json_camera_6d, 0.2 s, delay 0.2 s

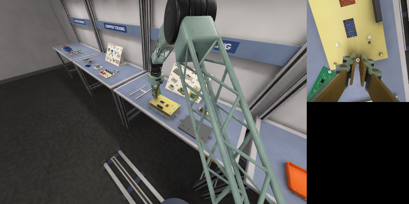R 22 -54 1000, 1 73 68, -89 32 -34, 9. Camera 1590, 0 -73 -68
{"arm": {"position": [0.022, -0.054, 1.000], "rotation": [0.466, 0.599, -0.652, -0.885, 0.320, -0.338], "gripper": 0.009}}

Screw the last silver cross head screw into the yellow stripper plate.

{"arm": {"position": [0.022, -0.054, 1.003], "rotation": [0.409, 0.618, -0.671, -0.913, 0.282, -0.296], "gripper": 0.024}}
